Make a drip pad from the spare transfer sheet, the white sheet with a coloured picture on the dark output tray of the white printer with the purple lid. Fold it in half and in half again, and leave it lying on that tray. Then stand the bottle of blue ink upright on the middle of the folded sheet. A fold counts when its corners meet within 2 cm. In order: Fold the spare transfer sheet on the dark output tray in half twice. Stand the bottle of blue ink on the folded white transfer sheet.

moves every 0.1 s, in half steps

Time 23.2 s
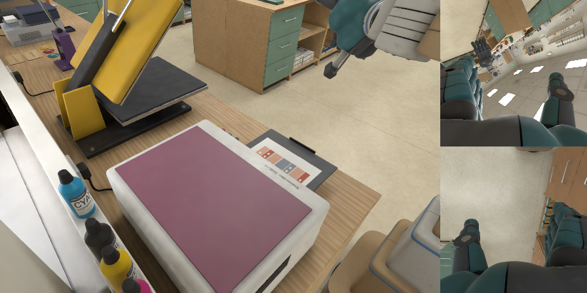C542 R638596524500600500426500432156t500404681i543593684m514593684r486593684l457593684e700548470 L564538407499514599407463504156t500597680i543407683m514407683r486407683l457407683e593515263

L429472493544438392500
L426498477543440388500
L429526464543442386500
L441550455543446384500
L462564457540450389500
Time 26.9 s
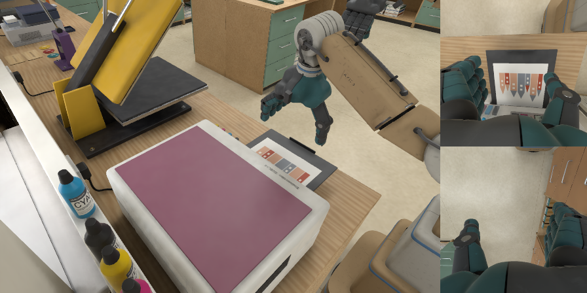C542 R638596524500600500426500432156t500404681i543593684m514593684r486593684l457593684e700548470 L554613401505598518567510427135t500583681i543422684m514422684r486422684l457422684e600571326

L475564471478498511500t500490500i500511500m500511500r500511500l500511500
R503496497 L491526486t500490500i500511500m500511500r500511500l500511500
L499500496t500490500i500511500m500511500r500511500l500511500
Lt500490500i500511500m500511500r500511500l500511500
Lt500490500i500511500m500511500r500511500l500511500
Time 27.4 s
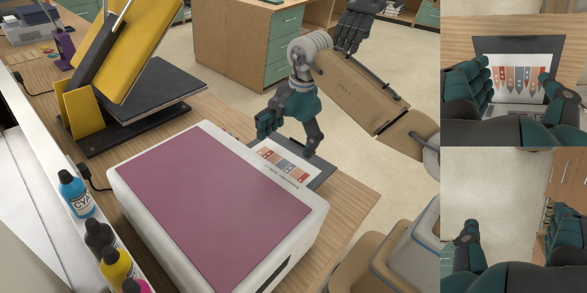C542 R638596524500600500426500432156t500404681i543593684m514593684r486593684l457593684e700548470 L550621397501600509567506426105t500570681i543439684m514439684r486439684l457439684e602573328

Lt500490500i500510500m500510500r500510500l500510500
Lt500490500i500504500m500504500r500504500l500504500
L504494499t500490500i500504500m500504500r500504500l500504500
Lt500496500
L504494499t500500499i500501500m500501500r500501500l500501500
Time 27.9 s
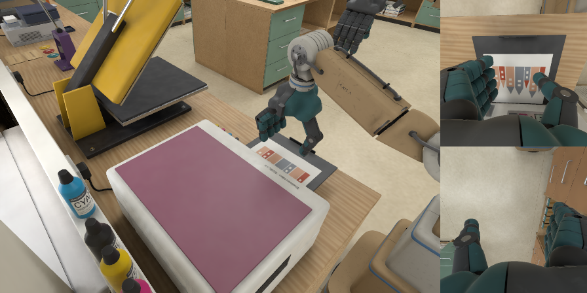C542 R638596524500600500426500432156t500404681i543593684m514593684r486593684l457593684e700548470 L550621397501600509567506426085t500558681i543448684m514448684r486448684l457448684e602573328

Lt500497500i500501500m500501500r500501500l500501500
Lt500491499i500504499m500504499r500504499l500504499
L502498500t500499500i500501500m500501500r500501500l500501500
L491512486496500501500t500497500i500502500m500502500r500502500l500502500
L477528470492500502500t500501500i500499500m500499500r500499500l500499500
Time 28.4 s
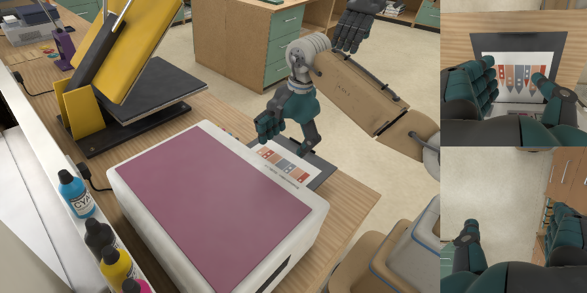C542 R638596524500600500426500432156t500404681i543593684m514593684r486593684l457593684e700548470 L548623395500600507567505426079t500555681i543450684m514450684r486450684l457450684e602573328

L470536464492500500500
L470536464492500502500
L475534469492500502500
L484534475494500501500
L493530487
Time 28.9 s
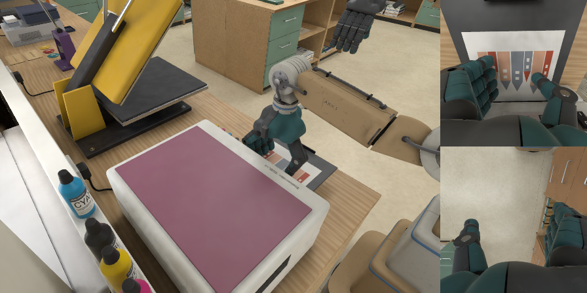C542 R638596524500600500426500432156t500404681i543593684m514593684r486593684l457593684e700548470 L541635387501600500567499426080t500555681i543449683m514449683r486449684l457449683e600572328

L501524496
L504512499
L506506499t500499500
L516506509l500499500
L529506518m500499500r500499500
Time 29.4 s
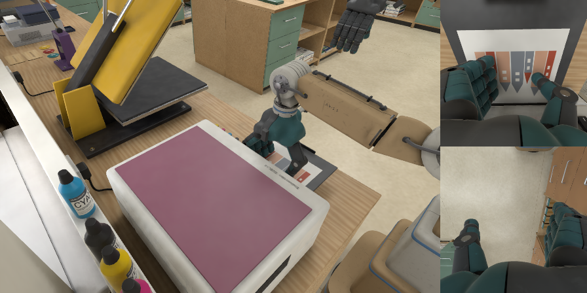C542 R638596524500600500426500432156t500404681i543593684m514593684r486593684l457593684e700548470 L542636388500600500567500426080t500555680i543449683m514449683r486449683l457449683e601572329

L536506525i500499500
L536506525
L528506516
hold
hold
